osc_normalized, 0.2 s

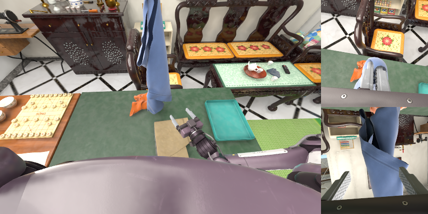R 407 -94 1038, 87 47 -17, -47 88 0, 90. L 571 44 1478, 62 16 -77, 19 -98 -5, 4. Base. Head 2 58. Camera 125 1 1552, 53 2 -85, 4 -100 0

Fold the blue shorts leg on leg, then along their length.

[0.000, 0.000, 0.000, 0.000, 0.000, 0.000, -0.64, 0.000, 0.000, 0.000, 0.000, 0.000, 0.000, 0.89, 0.000, 0.000, 0.000, 0.000, 0.000]
